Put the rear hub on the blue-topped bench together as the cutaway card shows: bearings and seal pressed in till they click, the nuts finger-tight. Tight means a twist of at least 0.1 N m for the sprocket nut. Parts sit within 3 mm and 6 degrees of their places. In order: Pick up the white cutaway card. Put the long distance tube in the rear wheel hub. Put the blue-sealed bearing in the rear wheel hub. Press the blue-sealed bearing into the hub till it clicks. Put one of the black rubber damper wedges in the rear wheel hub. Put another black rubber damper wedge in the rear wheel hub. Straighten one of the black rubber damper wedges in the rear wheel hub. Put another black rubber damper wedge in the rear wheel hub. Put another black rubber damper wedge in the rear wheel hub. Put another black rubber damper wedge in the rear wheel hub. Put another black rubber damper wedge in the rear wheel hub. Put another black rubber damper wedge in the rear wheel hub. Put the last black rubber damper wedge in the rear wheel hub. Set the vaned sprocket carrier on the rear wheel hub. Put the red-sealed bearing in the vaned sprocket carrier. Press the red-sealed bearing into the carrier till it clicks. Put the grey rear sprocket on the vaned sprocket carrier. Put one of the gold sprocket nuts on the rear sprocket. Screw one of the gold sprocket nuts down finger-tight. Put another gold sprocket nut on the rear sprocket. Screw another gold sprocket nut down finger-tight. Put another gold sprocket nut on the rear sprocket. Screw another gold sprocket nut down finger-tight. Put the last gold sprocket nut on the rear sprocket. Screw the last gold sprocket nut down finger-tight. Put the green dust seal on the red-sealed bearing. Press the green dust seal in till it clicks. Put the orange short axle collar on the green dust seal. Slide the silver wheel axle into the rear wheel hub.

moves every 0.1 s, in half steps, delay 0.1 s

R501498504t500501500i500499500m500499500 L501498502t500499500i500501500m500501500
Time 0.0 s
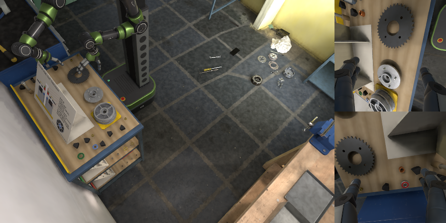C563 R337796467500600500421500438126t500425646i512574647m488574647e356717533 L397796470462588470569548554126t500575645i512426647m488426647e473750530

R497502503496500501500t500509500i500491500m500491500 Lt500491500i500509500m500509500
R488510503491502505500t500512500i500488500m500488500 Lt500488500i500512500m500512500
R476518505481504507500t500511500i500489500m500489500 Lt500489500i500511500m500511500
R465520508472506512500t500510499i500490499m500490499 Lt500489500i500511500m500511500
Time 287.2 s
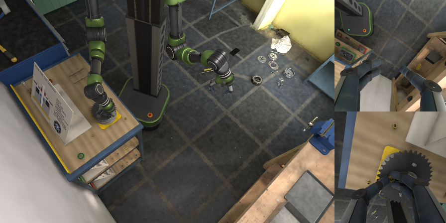C563 R435800394485599507410484541001t500491645i512509646m488509646e420731483 L589744406500600500593500464040t500529645i512472647m488472646e534738471

R495492505501500502500t500499500i500501500m500501500
R491488507t500498500i500502500m500502500
R488488508t500497500i500504500m500504500
R484492509t500497499i500505500m500505500
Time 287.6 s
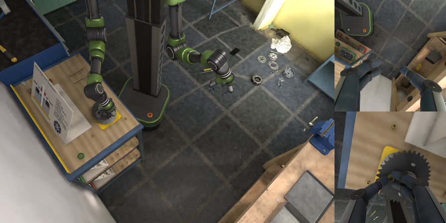C563 R435799394485599507411483541006t500487645i512511646m488510646e420732484 L590744406500600500593500464040t500529645i512472647m488472646e534738471

R481496514t500488499i500513500m500513500
R470500535t500479499i500520501m500520500
R463502554t500474498i500520500m500521500
R466502541t500478498i500514500
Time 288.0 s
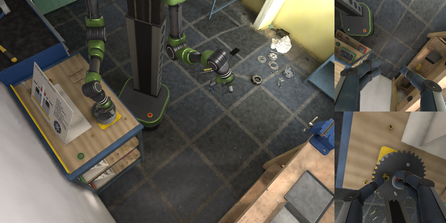C563 R431798397485599507411483541038t500469645i512525646m488524646e419734489 L590744406500600500593500464040t500529645i512472647m488472646e534738471

R479502512t500487498i500507500m500508500
R494498487t500501501
R504500478t500508502
R502500477t500509502
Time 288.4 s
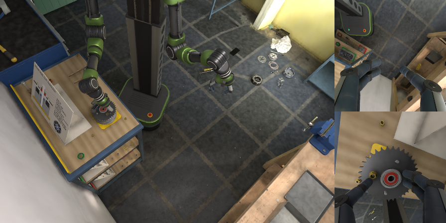C563 R428798400485599507411483541064t500454644i512535646m488535646e418734490 L589744407500600500593500464040t500529645i512472647m488472646e534738471

R492498477t500509501
R480498487
R472498497t500507500
R472500495t500507500
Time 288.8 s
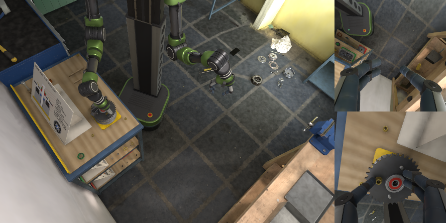C563 R428798396485599507410483541058t500460646i512535647m488535646e418732486 L590744406500600500593500464040t500529645i512472647m488472646e534738471

R483500490t500508500
R519500495t500507499
R550498507t500501500
R539498537t500497500
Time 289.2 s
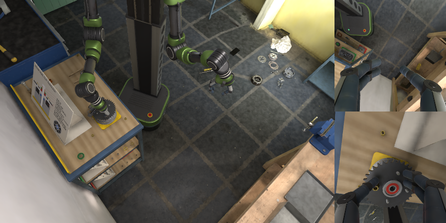C563 R426799394485599507411483541051t500467645i512535647m488536646e418732484 L589744406500600500593500464040t500529645i512472647m488472646e534738471

R504500557t500496500
R481500545
R479500514
R490498488
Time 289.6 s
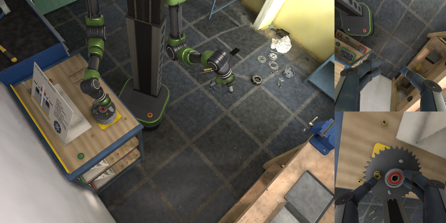C563 R429799401484599507411483541055t500463646i512535647m488536646e418735491 L590744406500600500593500464040t500529645i512472647m488472646e534738471

R500498477
R499498473
R490498474498500501500
R480498481
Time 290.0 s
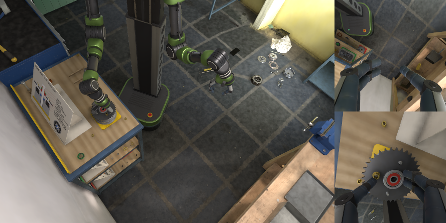C563 R429799399485599508410483541057t500462645i512535647m488536646e418733488 L589744406500600500593500464040t500529645i512472647m488472646e534738471

R473500491
R473500493t500505500
R483498490
R517498495t500507500
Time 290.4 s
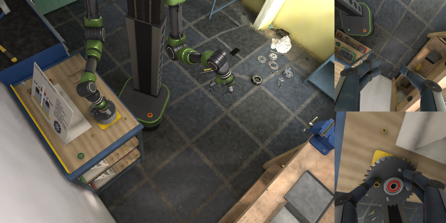C563 R425799395485599507410483541059t500459646i512535647m488536646e417732485 L589744406500600500593500464040t500529645i512472647m488472646e534738471

R548498507t500506499
R537500535t500502500
R504500557t500499500
R481500545
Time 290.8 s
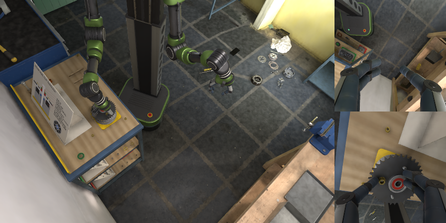C563 R430799396484599507410483541052t500466645i512535647m488536646e419732486 L589744406500600500593500464040t500529645i512472647m488472646e534738471

R481498514t500498500
R492498488t500499500
R502500477
R499500473
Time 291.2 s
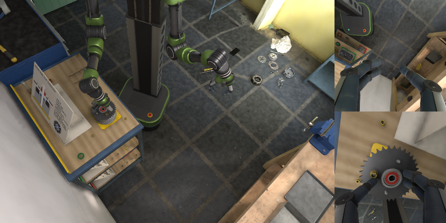C563 R428799400485599507410483541055t500464645i512535647m488536646e418734489 L589744407500600500593500464040t500529645i512472647m488472646e534738471

R490498474
R478498481
R473498493
R473498493t500504500
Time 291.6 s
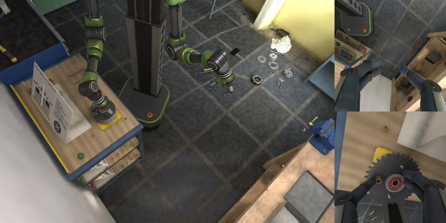C563 R428799396485599507410483541058t500460646i512535647m488536646e418733486 L590744406500600500593500464040t500529645i512472647m488472646e534738471

R483498490t500506499
R517500495t500507499
R548500507t500506499
R537500535t500501500
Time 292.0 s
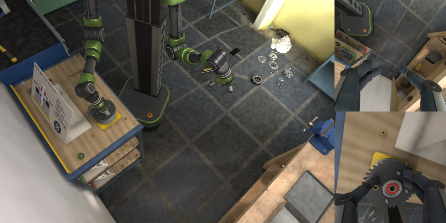C563 R425799394485599507410483541055t500464645i512535647m488536646e417732484 L589744406500600500593500464040t500529645i512472647m488472646e534738471

R504498557
R481498545t500498501
R481498514
R492500488
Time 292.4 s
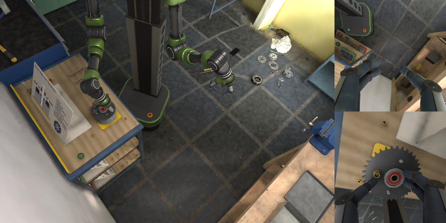C563 R428799401484599507410483541054t500464645i512535647m488536646e418735491 L590744406500600500593500464040t500529645i512472647m488472646e534738471

R502500477
R499500473
R490498474t500499500
R478498481
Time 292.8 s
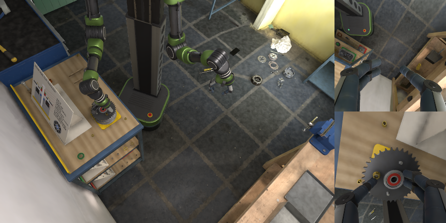C563 R429799399485599507410483540056t500462646i512535647m488536646e418733488 L589744407500600500593500464040t500529645i512472647m488472646e534738471

R473500493
R473498493t500504499
R483498492t500506499
R517498495
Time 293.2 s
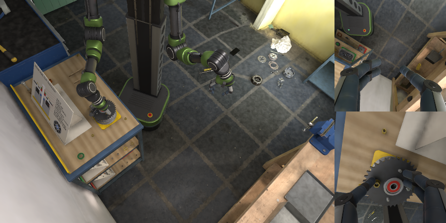C563 R425799395485599507410483541059t500459646i512535647m488536646e417732485 L589744406500600500593500464040t500529645i512472647m488472646e534738471

R550500509t500505499
R539500535t500501500
R504500557
R479498543t500498501
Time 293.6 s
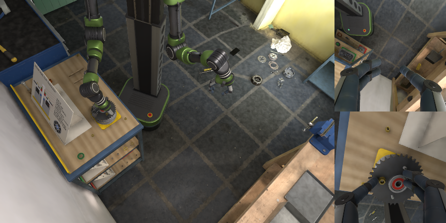C563 R430799396484599507410483541053t500465645i512535647m488536646e419732486 L589744406500600500593500464040t500529645i512472647m488472646e534738471

R479498514
R492498488
R502500477
R501500473
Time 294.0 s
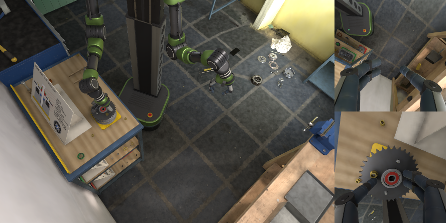C563 R428799400485599507410483541055t500464646i512535647m488536646e418734489 L589744407500600500593500464040t500529645i512472647m488472646e534738471

R490498474
R478498481
R473500493
R473498493t500504499
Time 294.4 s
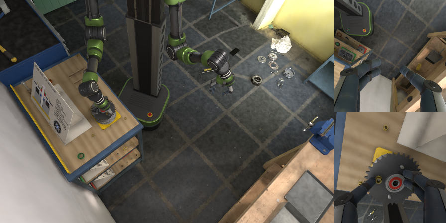C563 R428799396485599507410483541058t500460646i512535647m488536646e418733486 L590744406500600500593500464040t500529645i512472647m488472646e534738471

R483498490t500506499
R517498495t500507499
R551500502t500506500
R554500506t500502500
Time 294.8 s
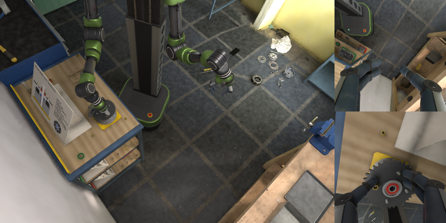C563 R425799394485599507410483541055t500463645i512535647m488536646e417732484 L589744406500600500593500464040t500529645i512472647m488472646e534738471

R531498506t500500501
Rt500498500
Rt500498500
hold
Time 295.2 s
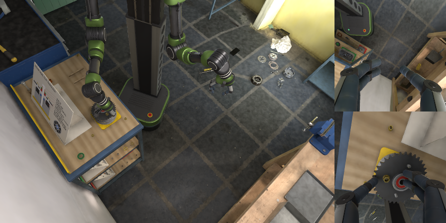C563 R432799395484599507410483541053t500465645i512535647m488536646e419732484 L590744406500600500593500464040t500529645i512472647m488472646e534738471

hold
hold
hold
R484500532
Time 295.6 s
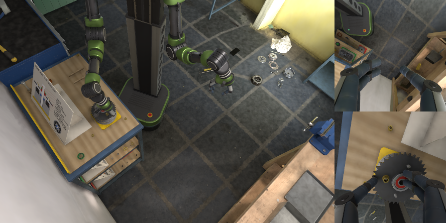C563 R432799395485599507410483541055t500464645i512535647m488536646e419732484 L589744406500600500593500464040t500529645i512472647m488472646e534738471

R470500554
R465500547
R477498515
R492498488
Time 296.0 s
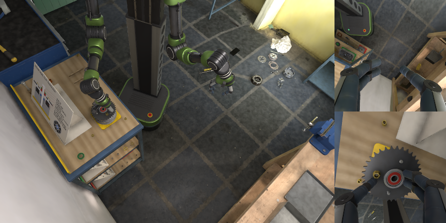C563 R428799401485599507410483541055t500463645i512535647m488536646e418735491 L590744406500600500593500464040t500529645i512472647m488472646e534738471

R504498476
R500498471
R489498470
R477498477
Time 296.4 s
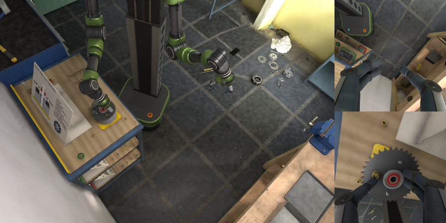C563 R428799399485599507410483540056t500462645i512535647m488536646e418733488 L590744407500600500593500464040t500529645i512472647m488472646e534738471

R471500492t500503500
R473500493500502500500t500505500
R483498492t500506500
R520498497t500506500
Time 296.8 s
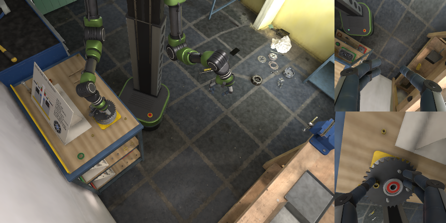C563 R425799395485599507410483541059t500459645i512535647m488536646e417732485 L589744406500600500593500464040t500529645i512472647m488472646e534738471

R552498506t500502500
R539500535t500499500
R504500557
R479500545
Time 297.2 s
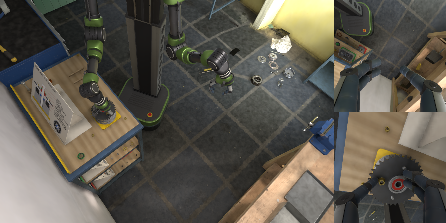C563 R430799397485599507410483541054t500464645i512535647m488536646e418734488 L590744406500600500593500464040t500529645i512472647m488472646e534738471

R479498514
R490498488
R502498477
R501498473t500501500
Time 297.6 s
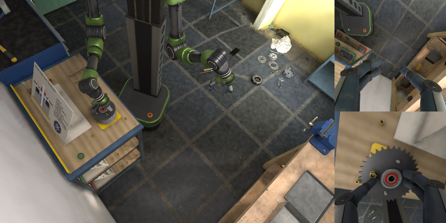C563 R427799401485599507410483541056t500462646i512535647m488536646e418734490 L589744407500600500593500464040t500529645i512472647m488472646e534738471

R492498471t500501500
R478498479
R471500492t500504500
R471498494t500506500
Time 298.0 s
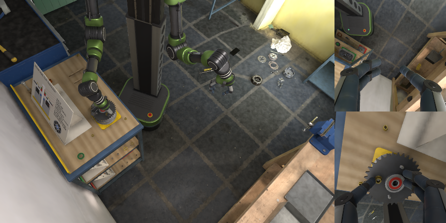C563 R427799396485599507410483541059t500460646i512535647m488536646e418732485 L590744406500600500593500464040t500529645i512472647m488472646e534738471

R483500490
R519500495t500507499
R550498507
R539498535t500499500
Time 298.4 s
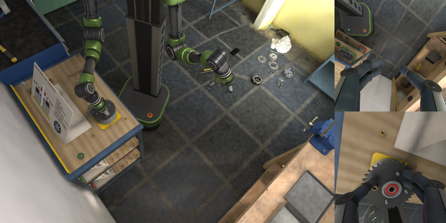C563 R426799394485599507410483541053t500465645i512535647m488536646e418732484 L589744406500600500593500464040t500529645i512472647m488472646e534738471

R504498557
R481500545
R479498514t500499500
R490498488
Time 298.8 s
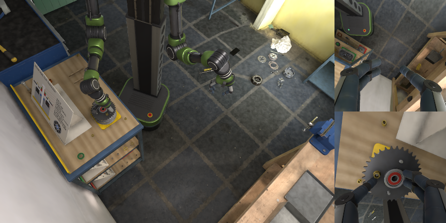C563 R428799401485599507410483541055t500463646i512535647m488536646e418735491 L590744406500600500593500464040t500529645i512472647m488472646e534738471

R500500477
R499498473t500501500
R490498472
R478498479t500503500
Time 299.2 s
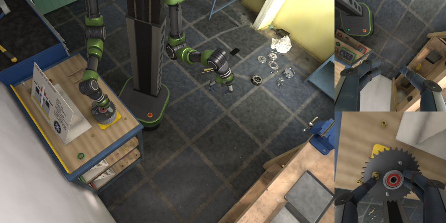C563 R428799398485599507410483540058t500460646i512535647m488536646e418733486 L590744406500600500593500464040t500529645i512472647m488472646e534738471

R473500491t500505500
R473498493
R483500490t500507499
R517500495t500508499
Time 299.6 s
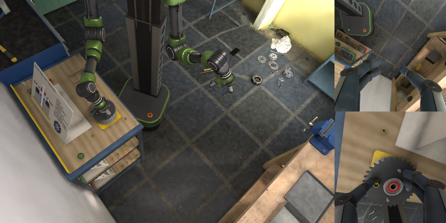C563 R425799395485599507410484541059t500459646i512535647m488536646e417732485 L590744406500600500593500464040t500529645i512472647m488472646e534738471

R550498507t500504499
R539498535t500499500
R504498559
R481500545
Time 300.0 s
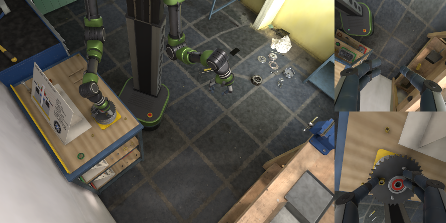C563 R430799397485599507410483541053t500465645i512535647m488536646e418734488 L589744406500600500593500464040t500529645i512472647m488472646e534738471

R479498514t500499500
R492498488
R500500477
R501498473t500501500
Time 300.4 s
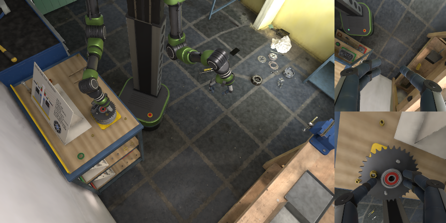C563 R428799400485599508410483541056t500462645i512535647m488536646e418734489 L589744407500600500593500464040t500529645i512472647m488472646e534738471

R490498472
R478498481
R471500492t500504500
R473498493t500506500
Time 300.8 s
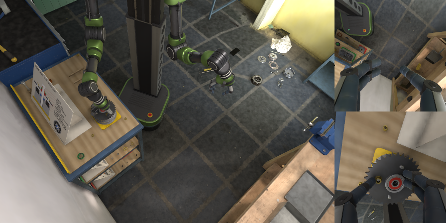C563 R427799396485599507410483541059t500459645i512535647m488536646e417732485 L590744406500600500593500464040t500529645i512472647m488472646e534738471

R483498490t500507500
R520500497t500507500
R550498507t500503500
R539498535t500499500
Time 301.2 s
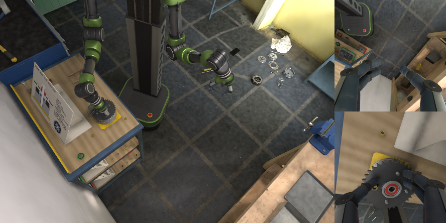C563 R426799394485599507410483541053t500465645i512535647m488536646e418732484 L589744406500600500593500464040t500529645i512472647m488472646e534738471

R504498557t500498500
R481500545
R479500514
R490500488
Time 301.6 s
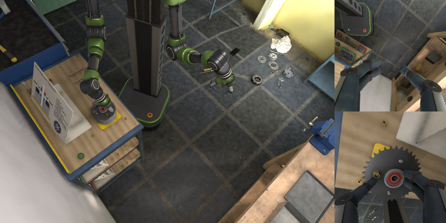C563 R428799401485599507410483541055t500463646i512535647m488536646e418735491 L590744406500600500593500464040t500529645i512472647m488472646e534738471

R500498477
R499498473
R490498472
R479498479
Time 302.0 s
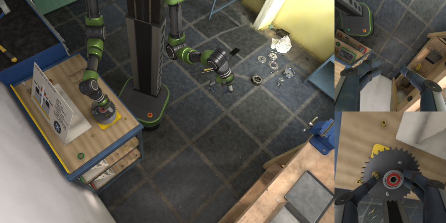C563 R428799398485599508410483540058t500461646i512535647m488536646e418733486 L590744407500600500593500464040t500529645i512472647m488472646e534738471

R473500491t500504500
R473498493t500506500
R483498490
R517500495t500508499
